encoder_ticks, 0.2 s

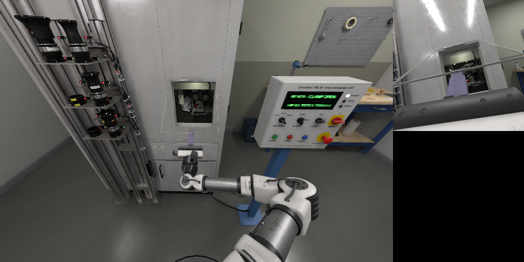R joints 58 86 -115 127 -50 -85 -67, 786 25 239, 88 -2 47, -2 -100 -1, 0. Torso joints 680. Base. Head 0 34. Camera 259 0 619, 82 0 -57, 0 -100 0
2704,3030,740,3495,1478,1078,1288,0,680,0,0,2048,2048,2441

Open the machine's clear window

2743,3092,819,3601,1599,1078,1230,0,679,0,0,2048,2048,2440
